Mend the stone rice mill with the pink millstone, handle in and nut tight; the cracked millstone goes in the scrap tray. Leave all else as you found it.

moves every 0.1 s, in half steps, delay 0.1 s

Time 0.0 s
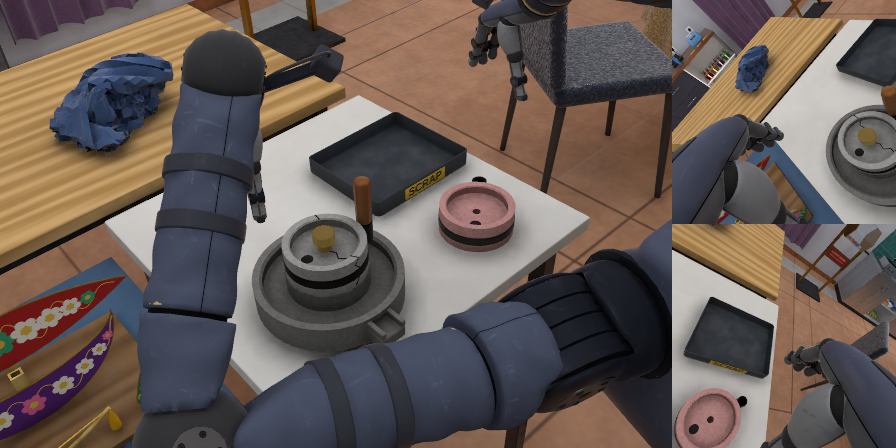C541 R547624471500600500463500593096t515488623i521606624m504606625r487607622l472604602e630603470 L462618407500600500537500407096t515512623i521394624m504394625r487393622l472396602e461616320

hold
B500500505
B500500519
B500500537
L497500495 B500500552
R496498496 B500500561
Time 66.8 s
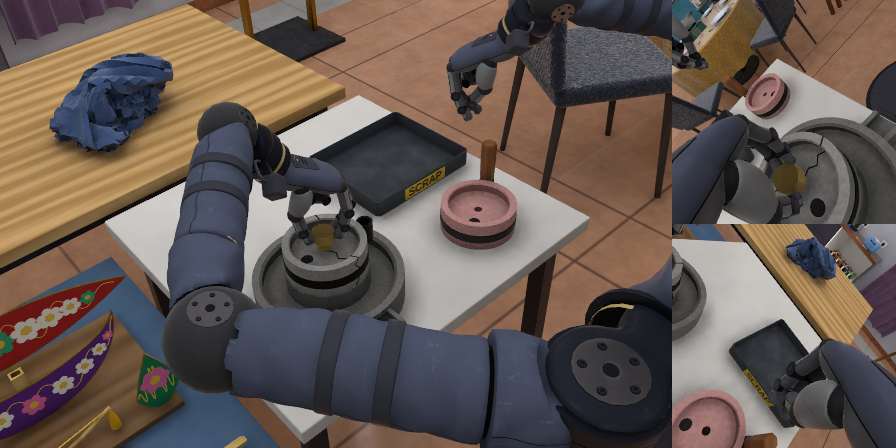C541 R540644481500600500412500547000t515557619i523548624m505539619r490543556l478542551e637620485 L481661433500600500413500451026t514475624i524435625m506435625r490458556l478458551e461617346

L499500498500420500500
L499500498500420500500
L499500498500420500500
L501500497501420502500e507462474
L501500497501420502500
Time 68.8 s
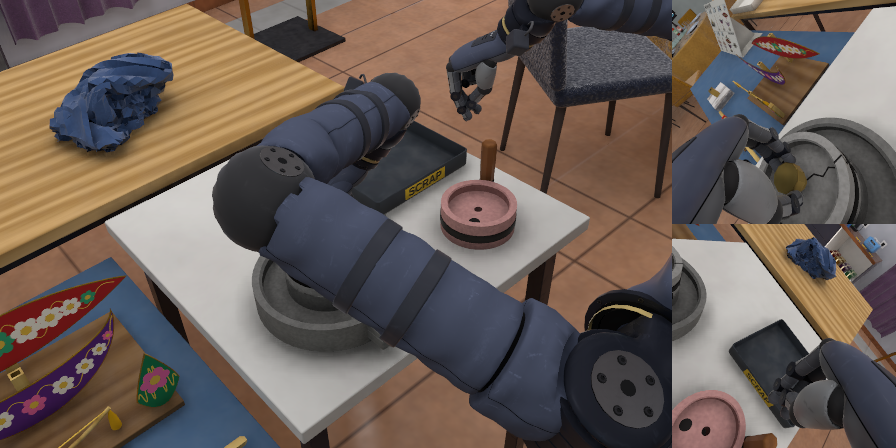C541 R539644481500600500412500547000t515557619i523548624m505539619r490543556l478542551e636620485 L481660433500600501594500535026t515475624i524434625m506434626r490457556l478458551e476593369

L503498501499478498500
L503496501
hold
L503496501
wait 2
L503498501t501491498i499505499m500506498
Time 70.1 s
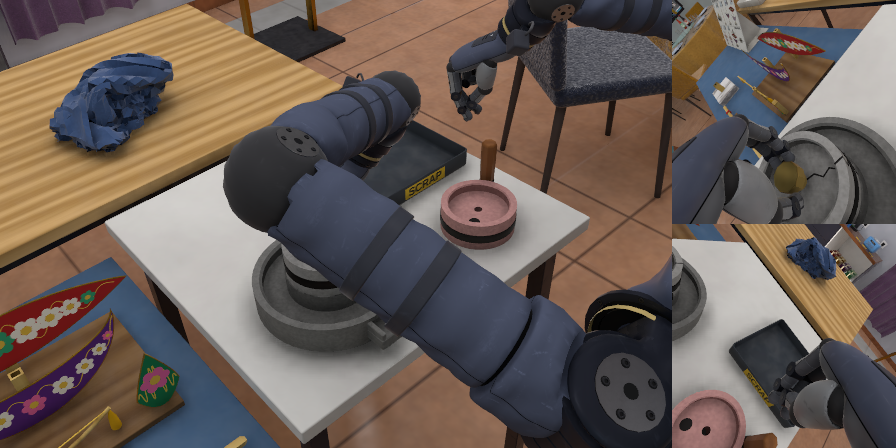C541 R540644481500600500412500547000t515557619i523548624m505539619r490543556l478542551e637620485 L481660433500600500597500525033t514478624i524430626m505431626r490457556l478458551e477589368

L499498498500592500500i500491500m501491499r500501505l501502506e465506423
L499498498500592500500m501496500r500501503l500501503
L502500499500592500500r500499505l500500502
L500500500500592500500t501500500l500500502e472528418
L499500498502590499500
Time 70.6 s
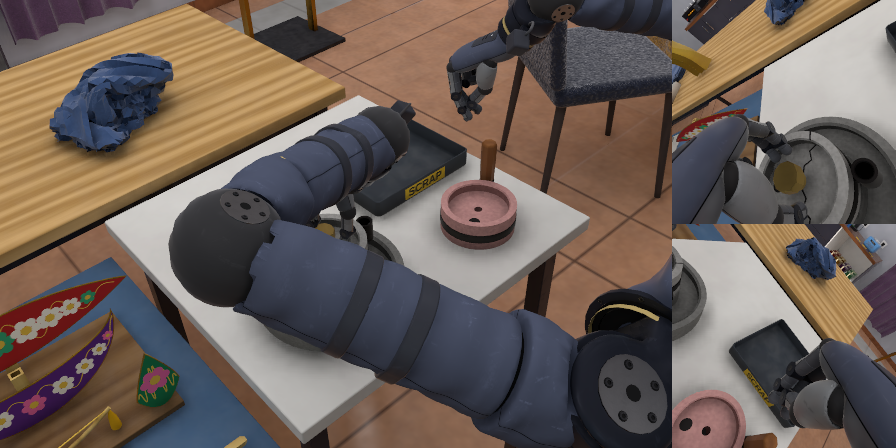C541 R540644481500600500412500547000t515557619i523548624m505539619r490543556l478542551e637620485 L481660433500600500582500442052t514487624i524420625m506419625r490459561l478460555e468592347

L499498498502588499500r500500502
L499500498502584499500l500500502e485532450
L498500501502580499500r500501501
L498500501499578498500r500501501
L498500501499578498500l501501501e483556496
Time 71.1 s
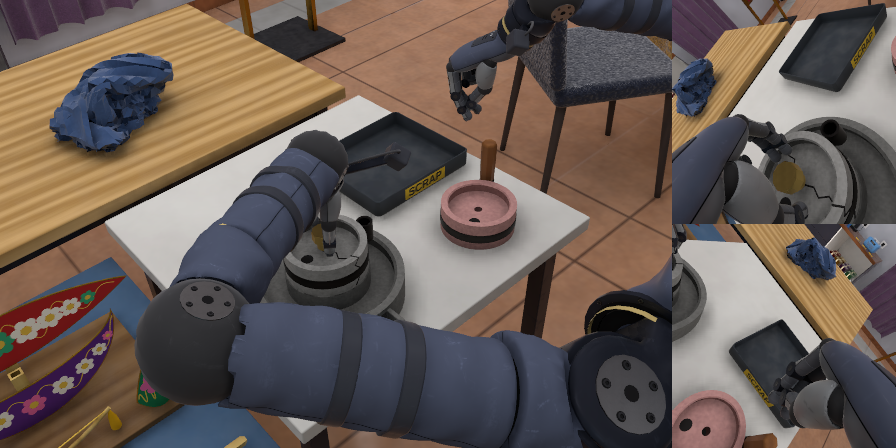C541 R539644481500600500412500547000t515557619i523548624m505539619r490543556l478542551e636621485 L481660433499600500514500401052t515486624i524420625m506419625r490459565l478460559e464600332

L498500501502580499500e483572511
L497502499500584500500
L498500501500590500500
L501500502500592500500
L501502502500592500500
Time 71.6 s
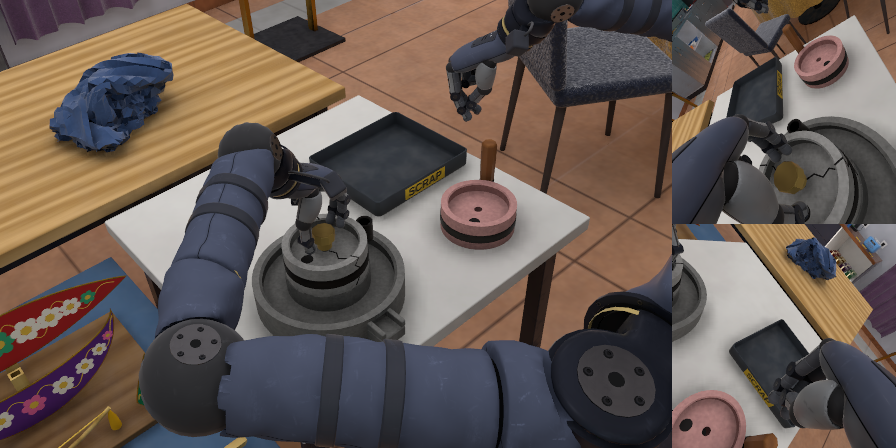C541 R539644481500600500412500547000t515557619i523548624m505539619r490543556l478542551e636621485 L481660433500600500441500420052t515486624i524420625m506419625r490460566l479461560e461614336

L500500500500594500500e512512582
L500500500500594500500
L500500500500586500500
L502502499498566501500e522492564
L500502500498544501500
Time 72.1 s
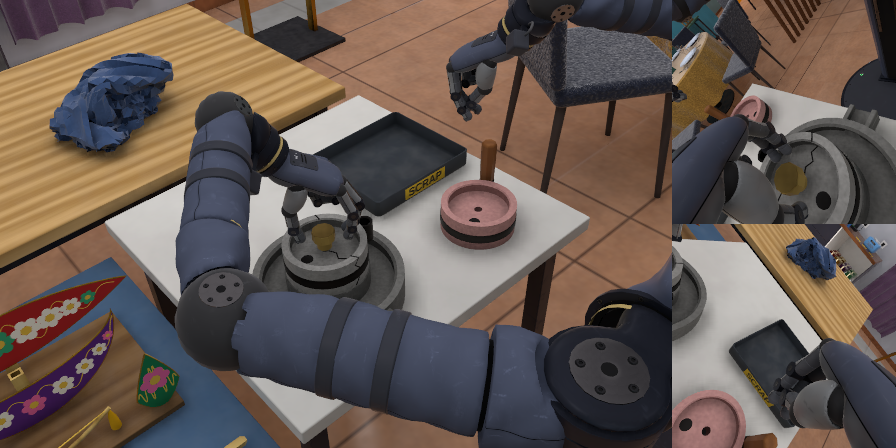C541 R540644481500600500412500547000t515557619i523548624m505539619r490543556l478542551e637620485 L481660433501600501400501492052t515486624i524420625m506419625r490460566l479461560e464619357

L500500500499522503500
hold
hold
hold
Lt500495500i500505500m500505500
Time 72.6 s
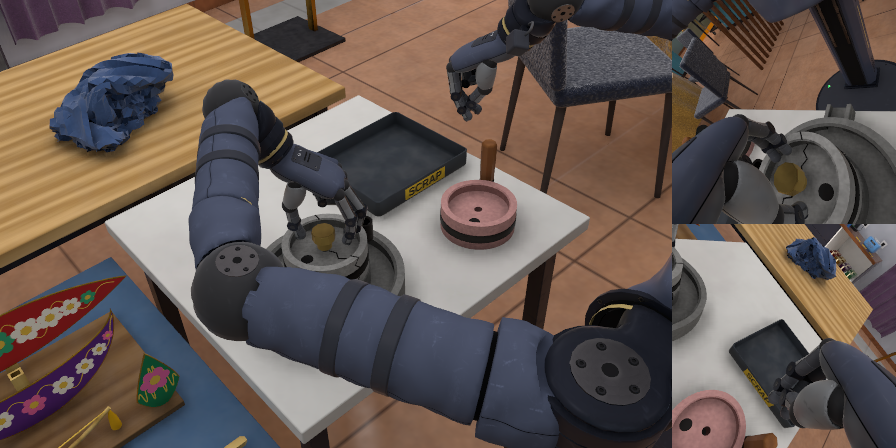C541 R540644481500600500412500547000t515557619i523548624m505539619r490543556l478542551e637620485 L481660433500600500401500512052t515486624i524420625m506419625r490460566l479461560e466617363

hold
Li500505500m500505500
Lt500496500i500505500m500505500
Li500505500m500505500
Lt500497500i500505500m500505500
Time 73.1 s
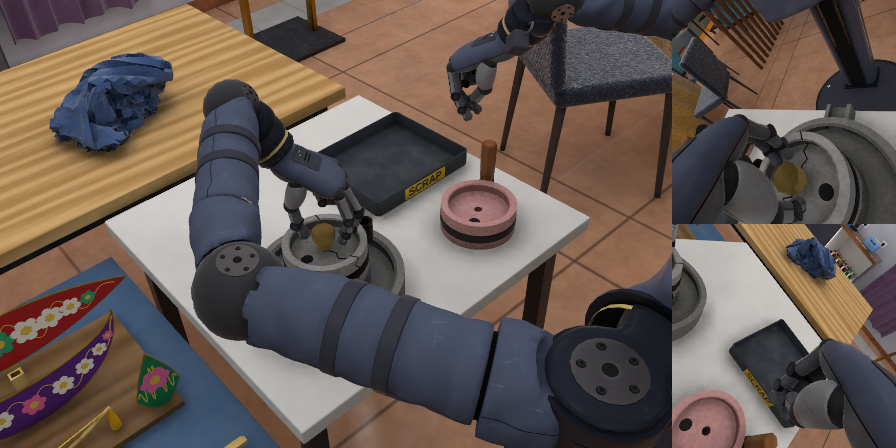C541 R540644481500600500412500547000t515557619i523548624m505539619r490543556l478542551e637620485 L481660433500600500401500512039t515481624i524427625m506426625r490460566l479461560e466617363

Lt500497500i500505500m500505500
Lt500496500i500505500m500505500
Li500505500m500505500
Lt500496500i500506500m500505500
Lt500498500i499502500m500501500
Lt500490498i499505498m500504498r500500498l500499499
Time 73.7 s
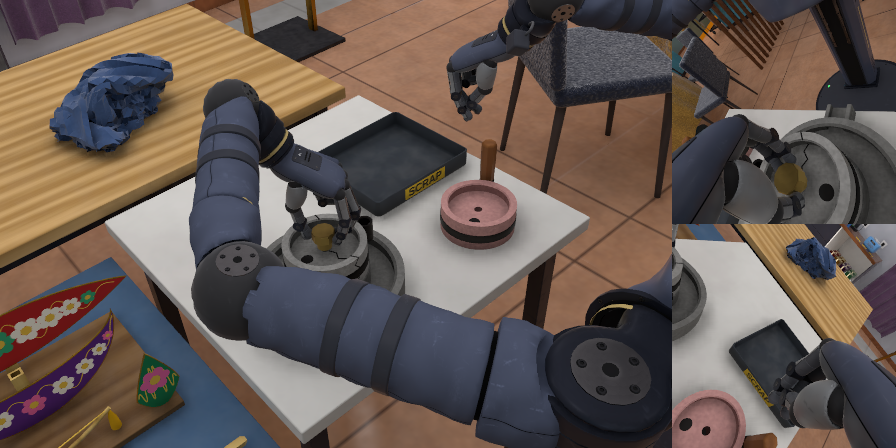C541 R540644481500600500412500547000t515557619i523548624m505539619r490543556l478542551e637620485 L481660433500600500401500512029t515477625i524434626m506434626r490460566l479461560e466617363

Lt501483495i498508497m500507496r500500497l500500497
Lt501480495i499510497m499509496
Lt501480495i499511497m499510497r500500497l501500497
L500498500500496500500r500500497
L500498500500480500500r500500497l501499498
L500500500500460500500t502481495m500510496r500500497l500500498e487494464
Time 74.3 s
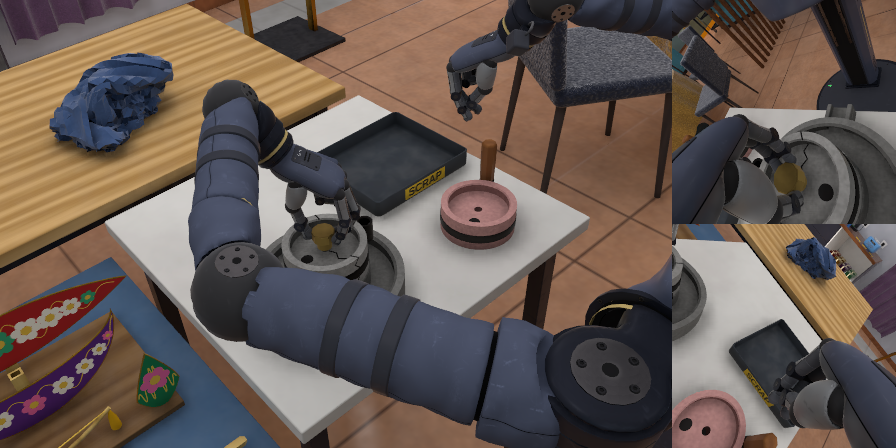C541 R540644481500600500412500547000t515557619i523548624m505539619r490543556l478542551e637620485 L481660433500600500400500509026t515475624i525435625m506434625r490460561l479461555e466617362

L499500498500440500500
L499500498500426500500r500499497l500500498
L499500498500422500500e484492425
L499500498502422499500
L499500498502422499500r499499499l500499499
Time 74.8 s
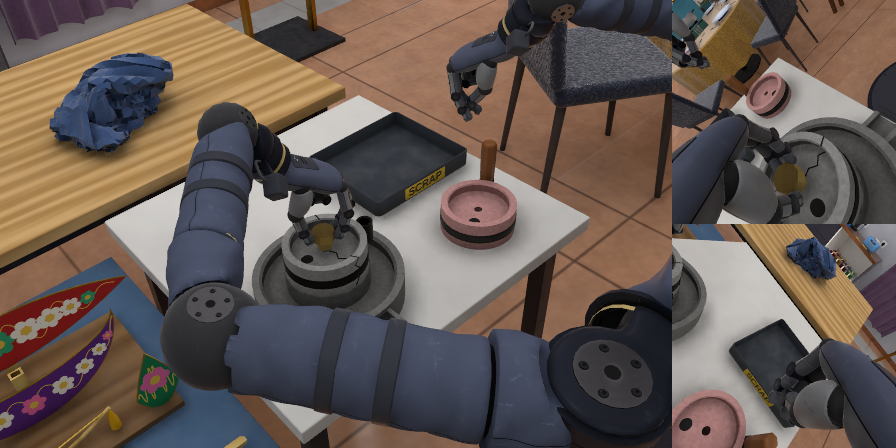C541 R540645481500600500412500547000t515557619i523548624m505539619r490543556l478542551e637620485 L481660433500600500413500450026t515475624i525435625m506434625r491459558l479460552e462616348

L499500498500422500500e497478438
L499500498500420500500
L499500498500420500500t503481495r500499499l500499499
L499500498500422500500
L501500497500422500500e509458485
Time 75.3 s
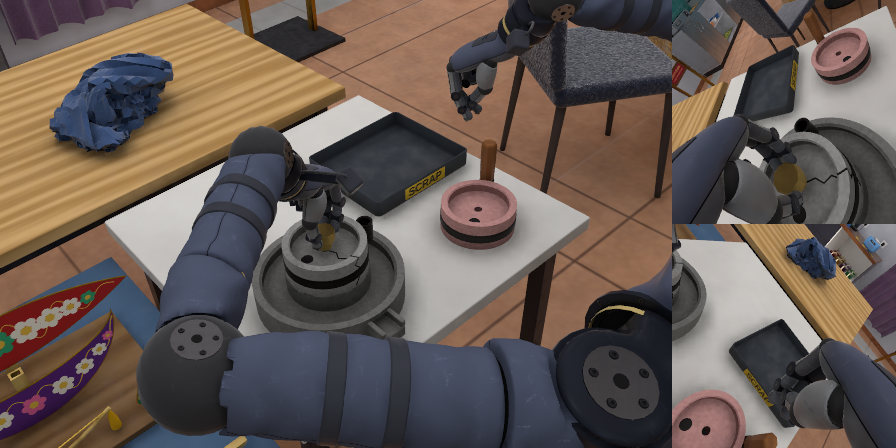C541 R540644481500600500412500547000t515557619i523548624m505539619r490543556l478542551e636621485 L481660433500600500469500405026t515475624i525435625m506434625r490458556l478459551e461610333

L502500499501422502500
L502500499501422502500
L502500499498422501500
L502500499498420501500e514466541
L502500499498420501500
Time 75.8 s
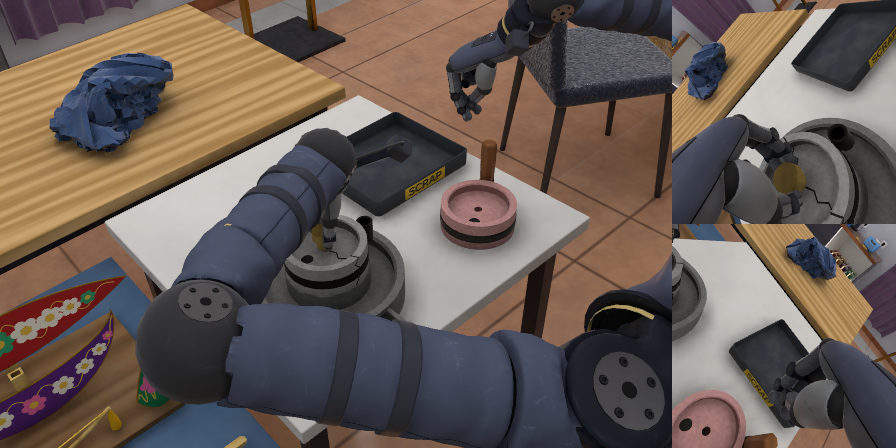C541 R539644481500600500412500547000t515557619i523548624m505539619r490543556l478542551e636620485 L481660433501600500540500409025t514475624i525435625m506434625r490458556l478459551e463601333

L502500499498420501500
L502500499498422501500t504481495i497511497r500499499e522468569
L502502499498422501500
L502502499498420501500
L502500499498420501500e531484575
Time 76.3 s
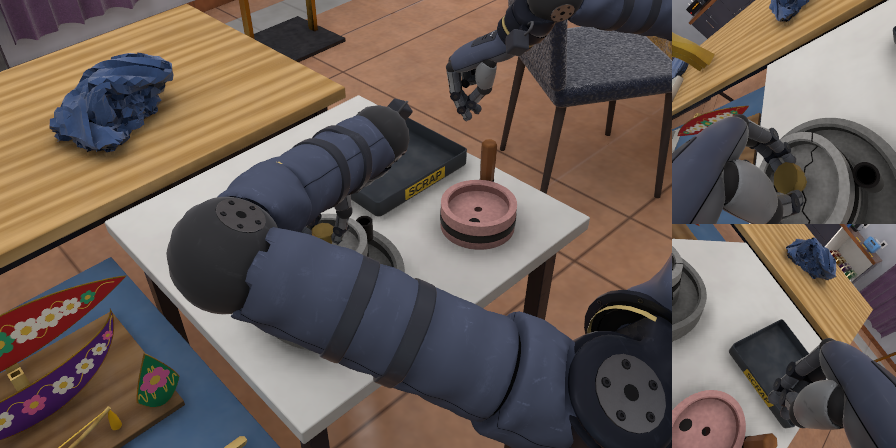C541 R539644481500600500412500547000t515557619i523548624m505539619r490543556l478542551e636620485 L481660433501600501591500460026t515475624i524434626m506434625r490457556l478459551e468593349

L502502499498422501500
L502502499498422501500
L502500499498420501500e530502564
L503500501497426499500
L503502501497444499500
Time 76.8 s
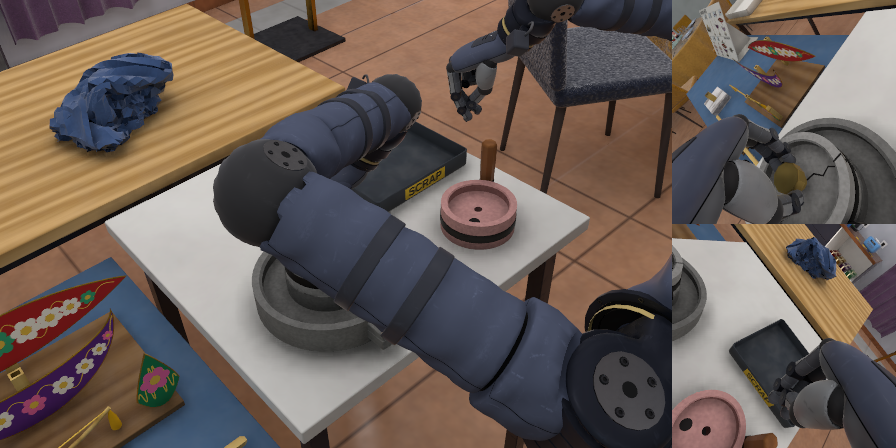C541 R540644481500600500412500547000t515557619i523548624m505539619r490543556l478542551e636620485 L481660433500600501595500531026t516475624i524434626m506434625r490457556l478459551e476591367

L502500499498462501500e520494525
L502496499e520480513
L503492501500494500500
hold
hold
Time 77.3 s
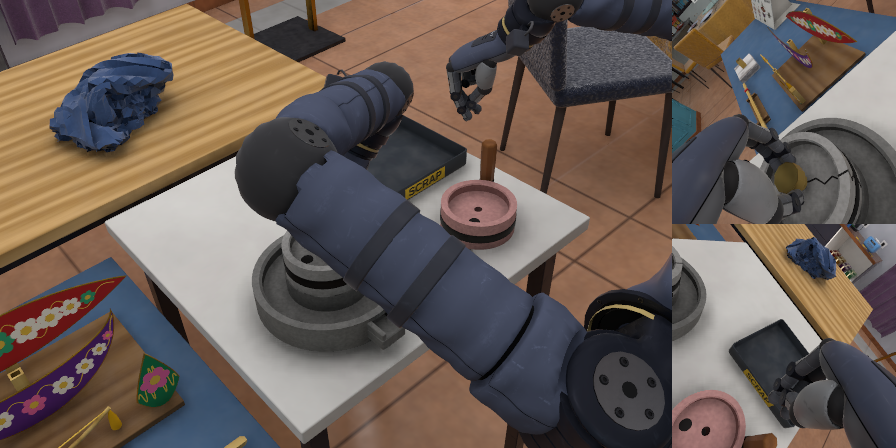C541 R539644481500600500412500547000t515557619i523548624m505539619r490543556l478542551e636620485 L481660433500600500585500553026t516475624i524434626m506434625r490457556l478459551e480590373

hold
L503496501t501483496i498511497m500509497
L502500499500504500500t501492499i499505499m500504499
L503500501500522500500t500501500i500499500m500499500e498492489
L503502501500544500500t500502500i500498500m500498500
L500502500500566500500t500503500i500498500m500497500
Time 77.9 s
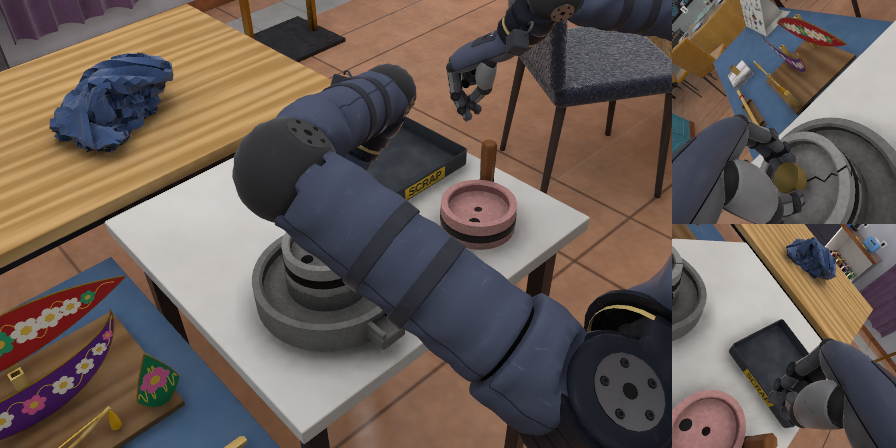C541 R540644481500600500412500547000t515557619i523548624m505539619r490543556l478542551e636620485 L481660433500600500590500543029t517476625i524432626m506432626r490457556l478459551e480589372

L500500500500584500500t500504500i500497500m500497500e473492442
L500500500500590500500t499509499i500490499m500491499r500501502l500501502
L499500498500592500500t499509500i500489500m500489500r500502506l500502505
L499500498500592500500i500492500r500501504l500501504e465514418
L500500500500590500500i500497500m501496500r500503504
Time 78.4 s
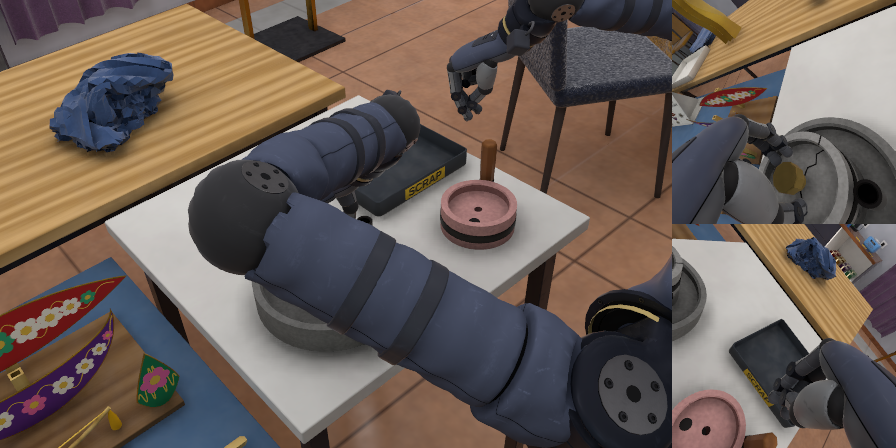C541 R540644481500600500412500547000t515557619i523548624m505539619r490543556l478542551e637620485 L481660433500600500594500466049t515485624i524421626m506421626r490459559l478460554e472589356

L500500500500590500500r500501505l500500502
L499500498502592499500e474534422
L499500498501588497500r500499503
L499500498501584497500r500500502l501500502
L497500499502580499500r500500501
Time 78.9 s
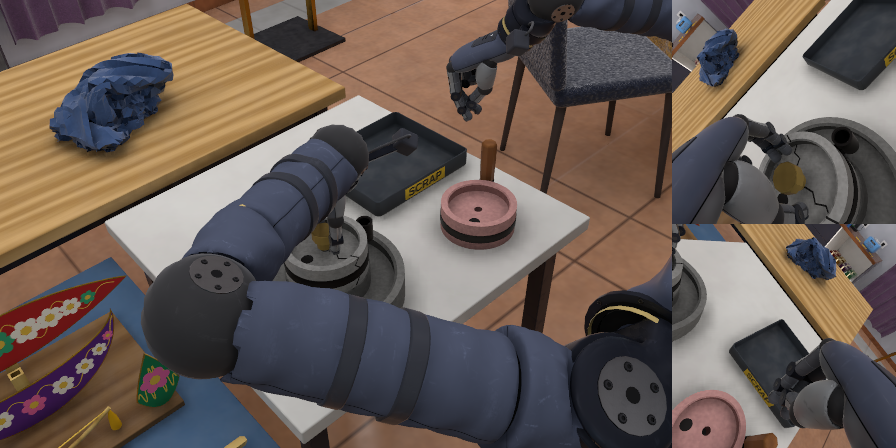C541 R540644481500600500412500547000t515557619i523548624m505539619r490543556l478542551e636621485 L481660433500600500537500407053t515487625i524420626m507419625r490460565l478460557e465596336

L498500501502578499500
L498502501500578500500l500500501e485552495
L498500501500580500500e483568511
L499500498499584498500l500501501
L499502498499588498500
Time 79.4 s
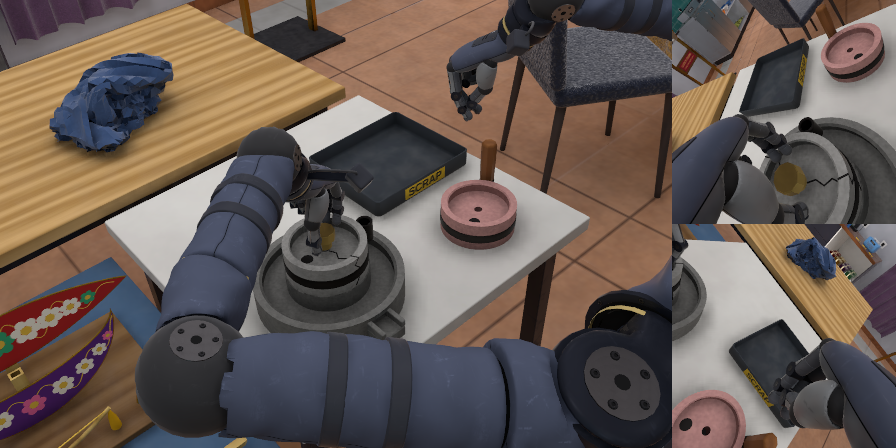C541 R540644481500600500412500547000t515557619i523548624m505539619r490543556l478542551e636621485 L481660433500600500463500407053t515487625i524419626m507419625r490460566l479460559e461609332

L500502500500592500500
L501500502500592500500
L501500502500592500500e512510580
L500500500500592500500
L500500500500586500500
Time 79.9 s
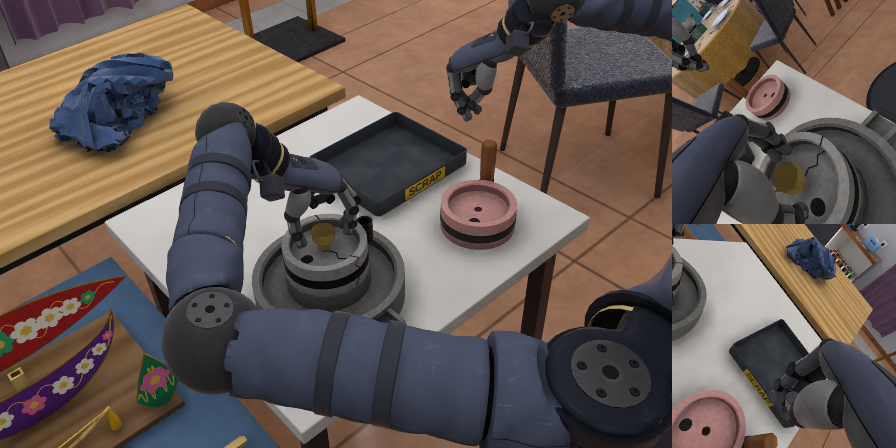C541 R539644481500600500412500547000t515557619i523548624m505539619r490543556l478542551e636621485 L481660433500600500406500466053t515487625i524419626m507419625r490460566l479461559e462617348

L501502502498568501500e523498566
L500500500499544503500
L500498500499522503500e510486520
hold
hold
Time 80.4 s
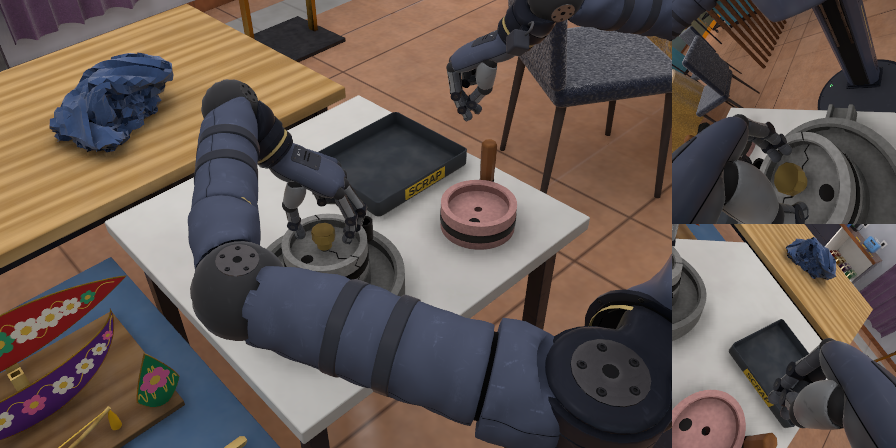C541 R540644481500600500412500547000t515557619i523548624m505539619r490543556l478542551e636621485 L481660433500600500401500511053t515487625i524419626m507419625r490460566l479461559e466617362

hold
Lt500495500i500505500m500505500
hold
Lt500495500i500505500m500505500
Lt500496500i500506500m500505500
Lt500496500i500506500m500505500
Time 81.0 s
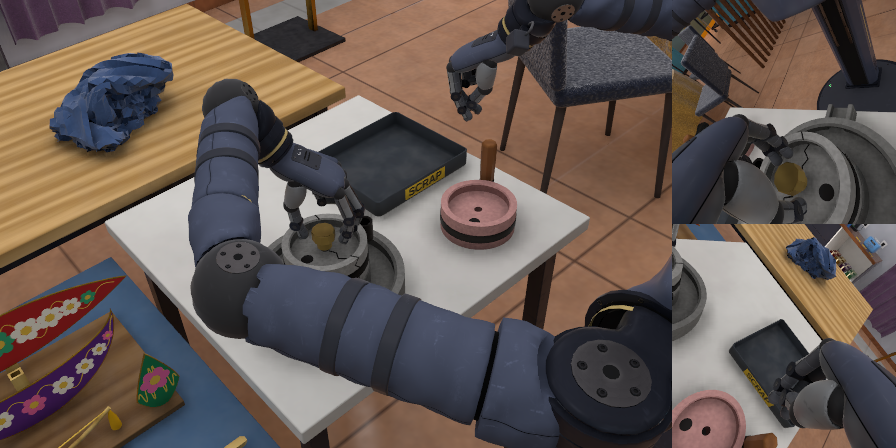C541 R540644481500600500412500547000t515557619i523548624m505539619r490543556l478542551e636621485 L481660433500600500401500511042t515482625i524425626m507425625r490460566l479461559e466616363

Lt500496500i500506500m500505500
Lt500496500i500506500m500505500
Lt499495500i500506500m500505500
Lt499495500i500506500m500505500
Lt499500500i500501500m500505500
Lt500494499i499505499m500502499
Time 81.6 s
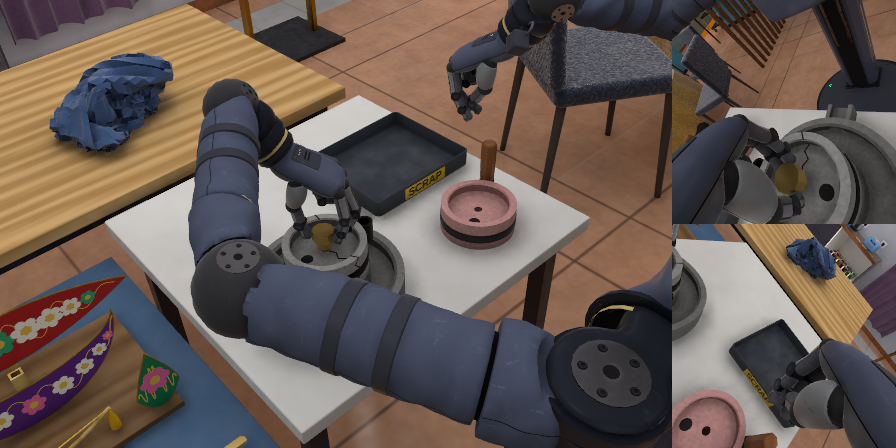C541 R540644481500600500412500547000t515557619i523548624m505539619r490543556l478542551e636621485 L481660433500600500401500511029t515477625i524433626m507434626r490460566l479461559e466616363

Lt501486496i499508497m499505497r500500498l500499498
Lt502481495i498510497m499507497r500500497l501500497
Lt501485496m500506497l501499497
Lm500506498r500500497l501499497
L500500500500494500500t501485496r500500497
L500500500500478500500t501484496m500507498r500500497l500500498
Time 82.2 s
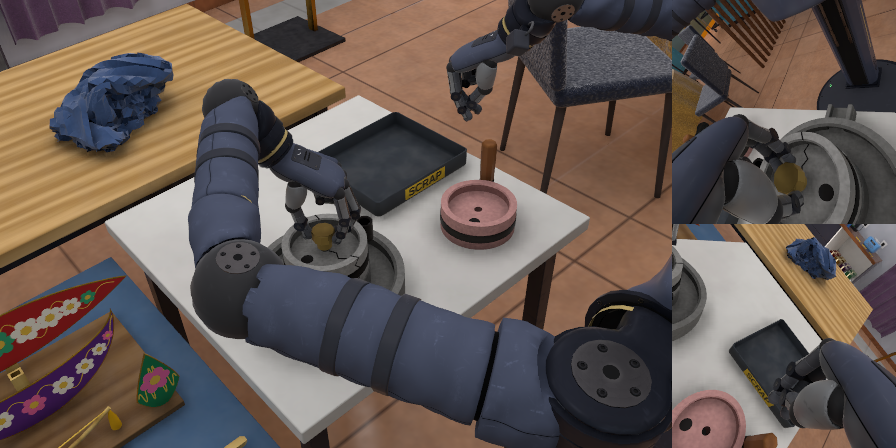C541 R540644481500600500412500547000t515557619i523548624m505539619r490543556l478542551e636621485 L481660433500600500401500510027t515475624i524434626m506434625r490460562l479460555e466616363

L500500500500460500500i499510497r500500497l500500498
L500500500500442500500t502483496l500500498
L500500500502428499500r500499497l500499498e481492432
L499500498502422499500t503482495i498510497m499508497l500499498
L499500498500422500500t503480495i498511497
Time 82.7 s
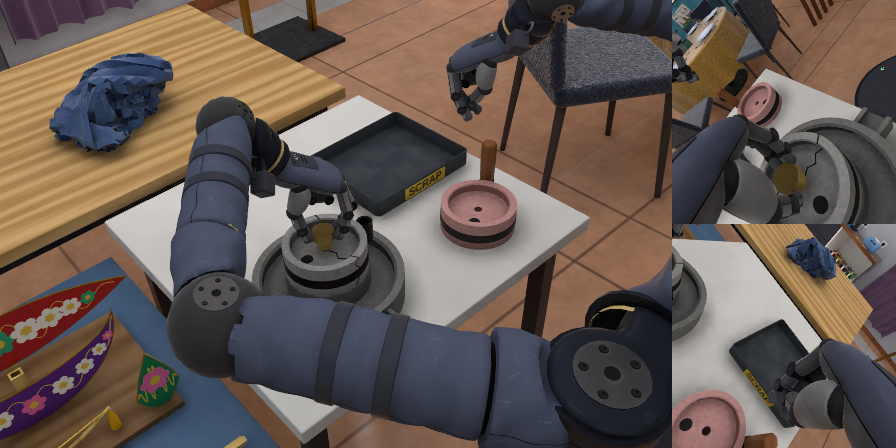C541 R540644481500600500412500547000t515557619i523548624m505539619r490543556l478542551e636621485 L481660433500600500408500462026t514475624i524434626m506434625r491460558l479459552e462616351

L500500500500422500500m500509497r499499499l500499499
L500500500500422500500e498476440
L499500498500422500500r499499499
L499500498500422500500r500498499
L502502499500422500500
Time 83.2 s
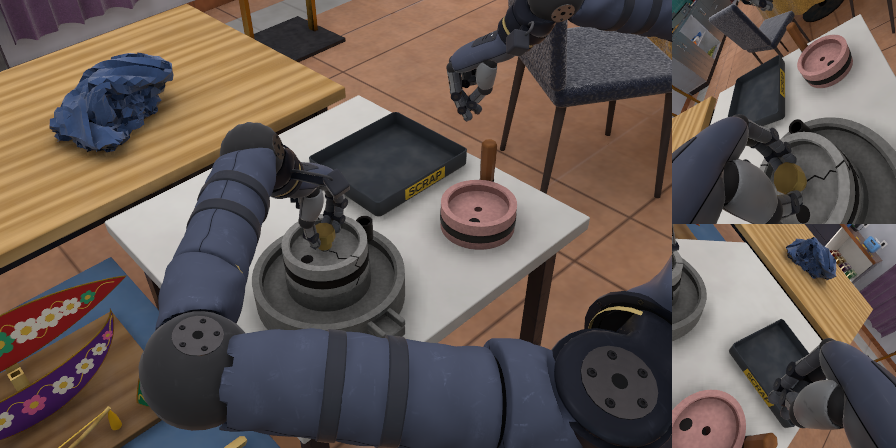C541 R540644481500600500412500547000t515557619i523548624m505539619r490543556l478542551e636621485 L481660433500600500457500410026t514475624i524434626m507434625r490458556l478458551e461611335

L502502499500422500500e509458485
L501500497500424500500
L502502499498422501500t505480494m499510496
L502502499498422501500
L502500499498422501500
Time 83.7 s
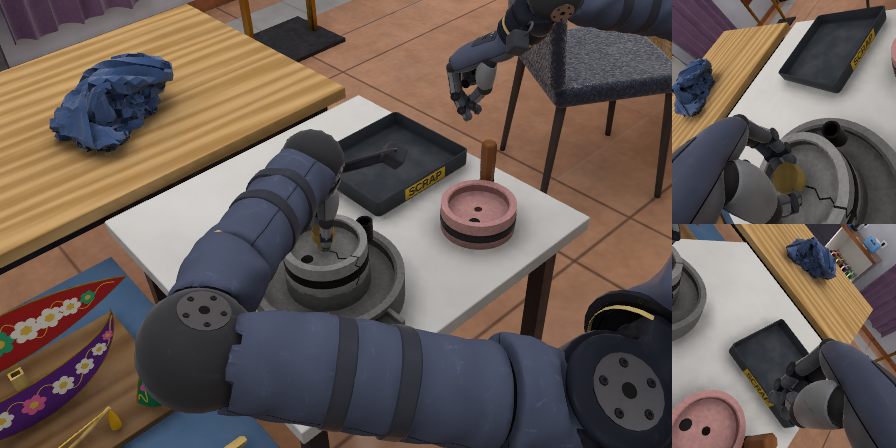C541 R539644481500600500412500547000t515557619i523548624m505539619r490543556l478542551e636621485 L481660433501600500528500404026t514474624i524434626m506434625r490457556l478458551e463602332

L502502499498420501500e515466554
L502502499498420501500
L502502499498422501500e523468571
L500502500498422501500i498513496
L500502500497420502500
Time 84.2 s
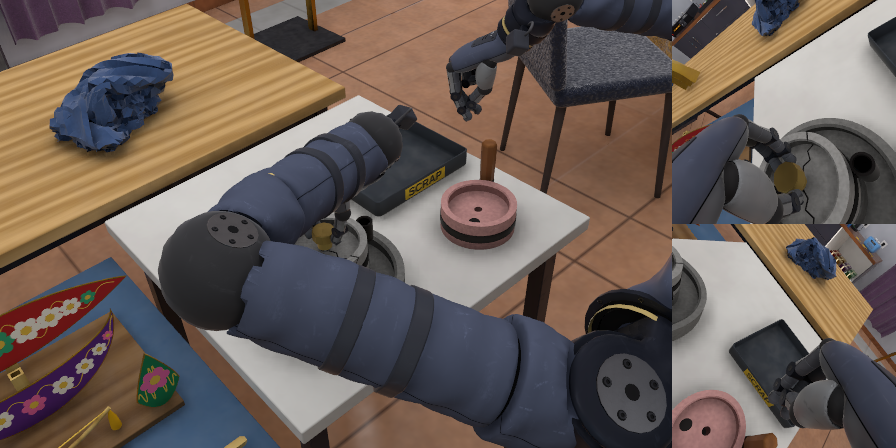C541 R539644481500600500412500547000t515557619i523548624m505539619r490543556l478542551e636620485 L481660433501600501585500447025t516474624i524434626m506434625r490457556l478458551e467594345

L502500499496420500500e533486576
L503500501497422499500
L500500500498422501500
L500500500498422501500e529502565
L503502501497426499500
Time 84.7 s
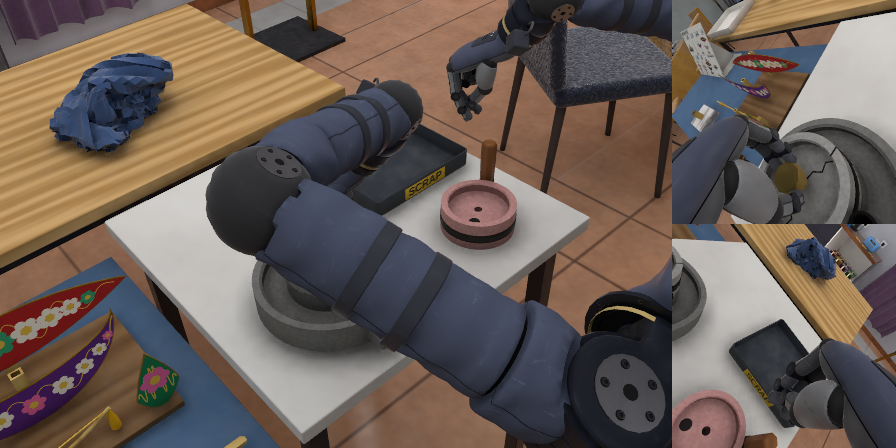C541 R540644481500600500412500547000t515557619i523548624m505539619r490543556l478542551e636621485 L481660433500600501598500517025t516475624i525434626m506434625r490457556l478458551e475591363

L503502501497444499500t501480494m500508497e521502541
L500500500497464499500e521492527
L500496500498482501500
L502492499500494500500e512486504
hold
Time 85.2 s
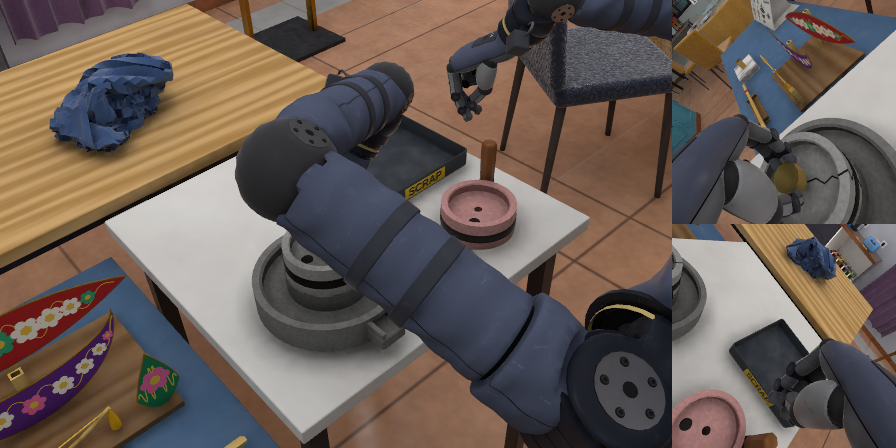C541 R540645481500600500412500547000t515557619i523548624m505539619r490543556l478542551e637620485 L481660433499600500585501553025t516475624i525435626m506434625r490457556l478458551e480590373

hold
hold
L501494502
L501490502
L500488500
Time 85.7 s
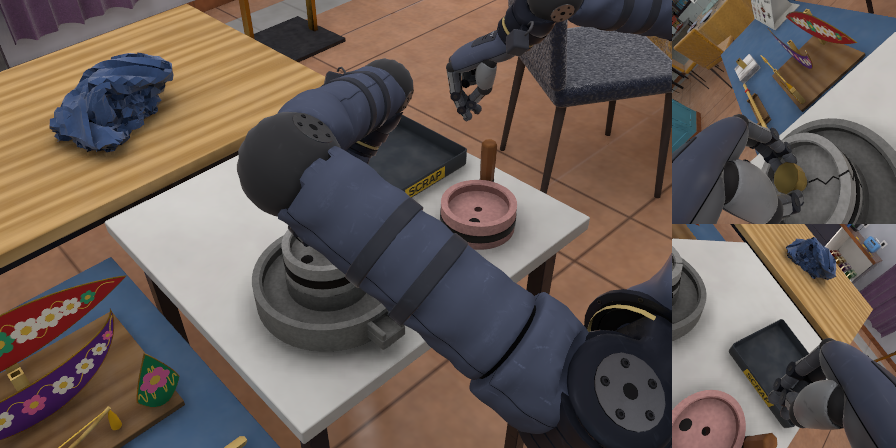C541 R539644481500600500412500547000t515557619i523548624m505539619r490543556l478542551e636620485 L481659433500600500585500553025t516475624i525435626m506434625r490457556l478458551e481588373

L500490500
L500488500
L502484499
L502480499
L500480500
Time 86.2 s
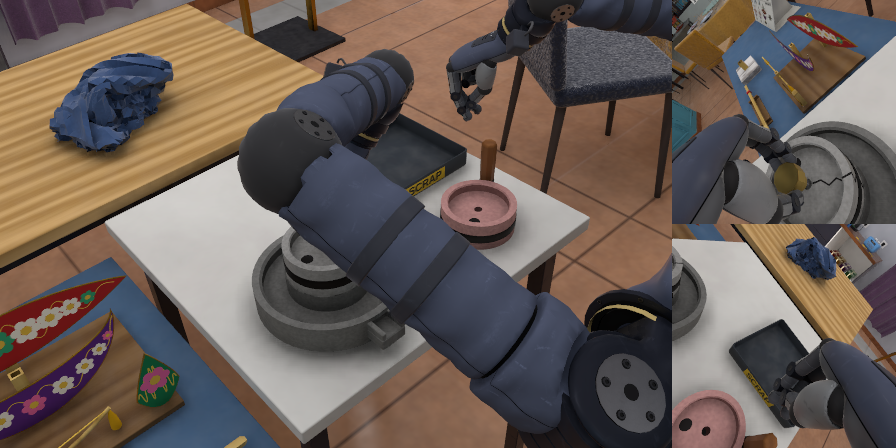C541 R539644481500600500412500547000t515557619i523548624m505539619r490543556l478542551e636620485 L481655433500600500585500553025t516475624i525435626m506434625r490457556l478458551e481587372

L500482500
L500484500
L499490498
hold
L502498499
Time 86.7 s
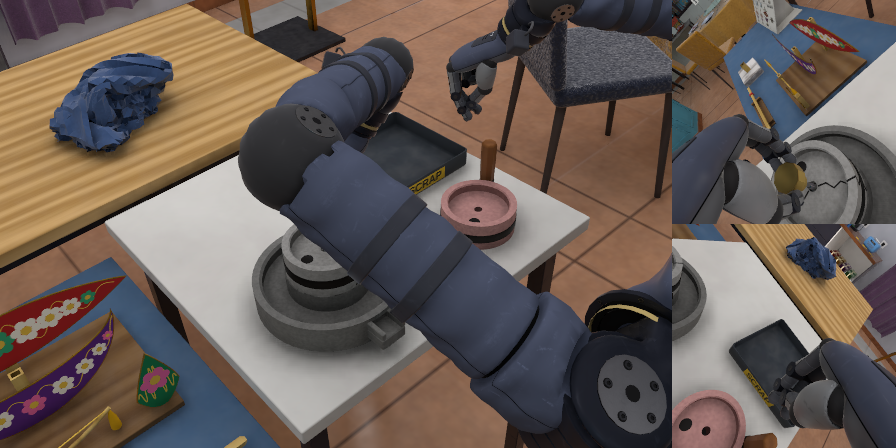C541 R540644481500600500412500547000t515557619i523548624m505539619r490543556l478542551e636620485 L481652433500600500585500553025t516475624i525435626m506434625r490457556l478458551e482586371

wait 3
Rt505521486i497489495m499491494
Rt501505498i501511502m501506502r500498503l500500501
Rt500465509i503542502m502540509r499501530l502495514
Rt501422497i501569490m502572501r497534556l500507542
Rt500414493i498568483m500580494r496580547l495547551
Rt497444484i496540482m497553482r498586516l488585519
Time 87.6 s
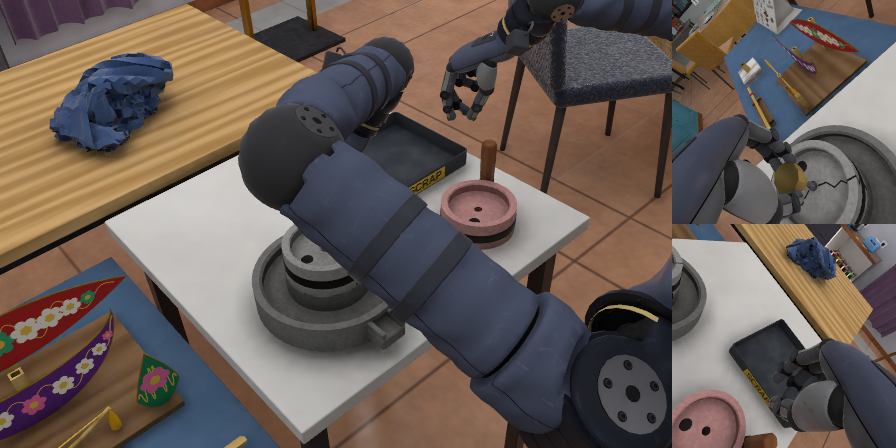C541 R540644481500600500412500547042t516526627i526589626m507576627r489544589l479536569e636620485 L481652433500600500585500553025t516475624i525435626m506434625r490457556l478458551e482586371

Rt497473484i496516490l491575489
Rt499489491i498506496r501520491l496539478
Rt501494494i499502498m499504497r501506497
Rt501498498m500502499l500503497 L496496498500504500500
L489492497500512500500
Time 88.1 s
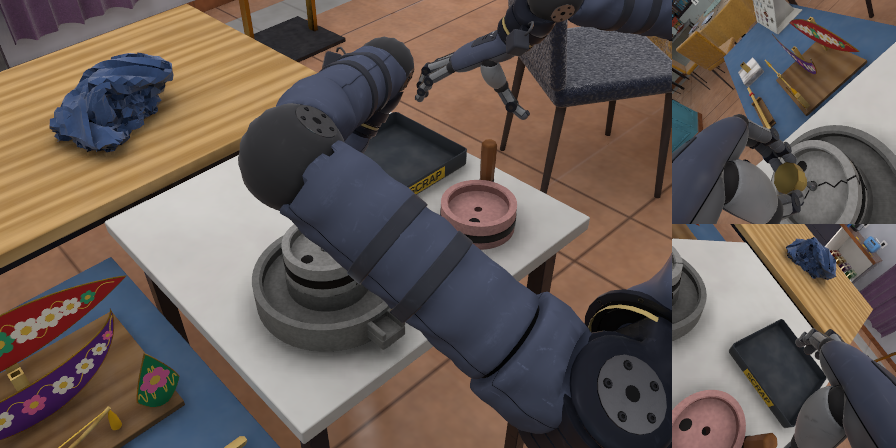C541 R540644481500600500412500547096t515465607i521630608m504629609r487630605l470624584e636620485 L481652433500600500585500553025t516475624i525435626m506434625r490457556l478458551e482586371

L478488495500522500500
L470484493500532500500
L467482492500536500500e483490458
L467482492500536500500t501480494i497513496
L467482492500536500500
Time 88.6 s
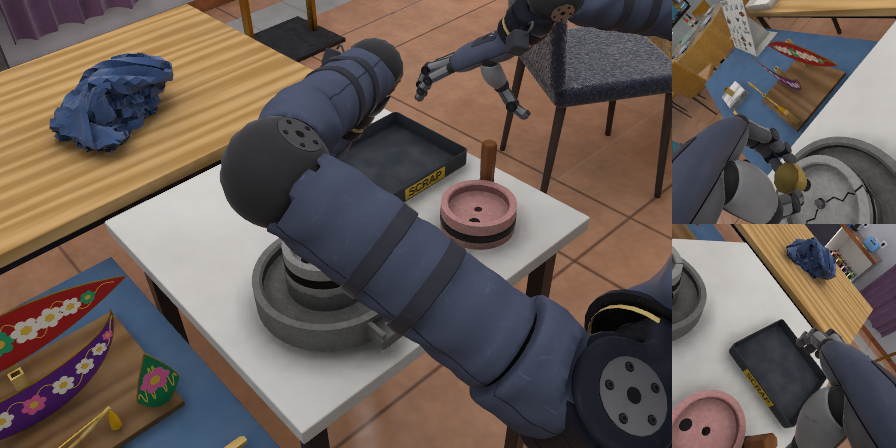C541 R539644481500600500412500547096t515464607i521630607m504630608r488631605l469625583e636620485 L475649431500600500595500532025t516475624i525435626m506434625r490457556l478458551e478584364

L467482492501538502500
L468484494501538502500
L468488494500536500500
L469490496500536500500e484506456
L469494496500536500500
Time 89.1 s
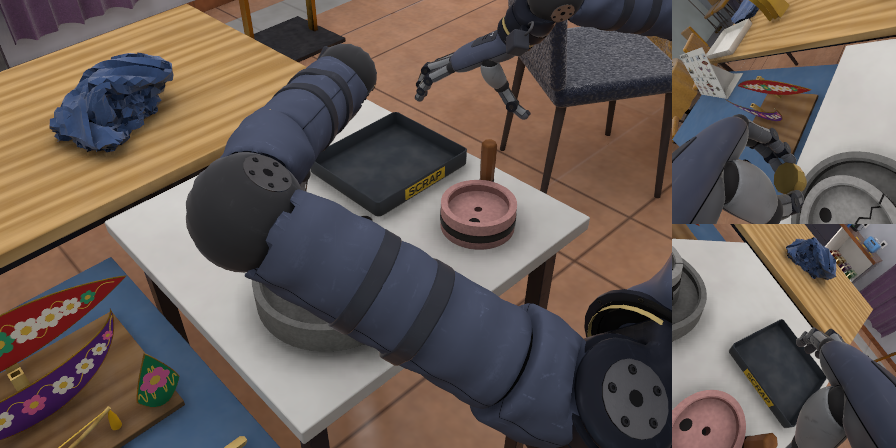C541 R540644481500600500412500547096t515464607i521630607m504630608r488631605l469625583e637620485 L466645430500600500600500498026t515475624i524435626m506434625r490457556l478458551e473585351

L471496495500536500500
L471496495502536499500
L470496498503536501500
L470498498501536502500
L471498495500536500500e490516461
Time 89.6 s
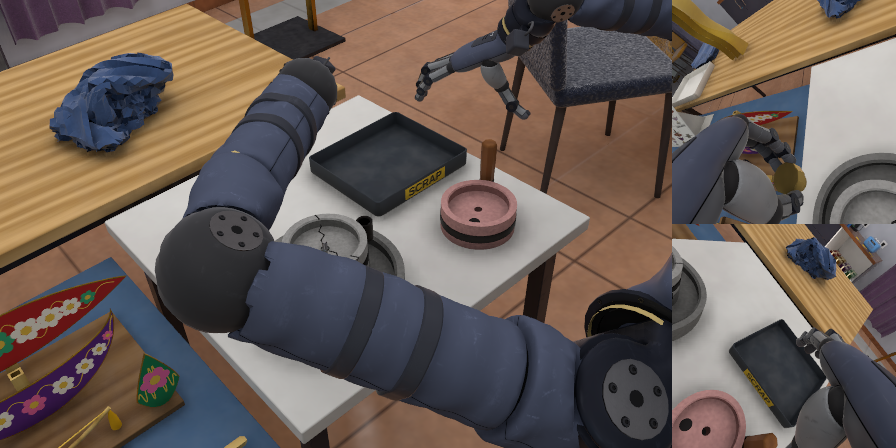C541 R539644481500600500412500547096t515464607i521630607m504630608r488631605l469625583e637620485 L458643429500600500593500464026t515475624i524435626m506434625r490457556l478458551e468589339

L469496496500536500500
R493498493500502500500 L469496496500538500500
R481498481500506500500 L472496496500538500500
R466498469500512500500 L469498496502536499500
R456496459500516500500 L469496496502536499500
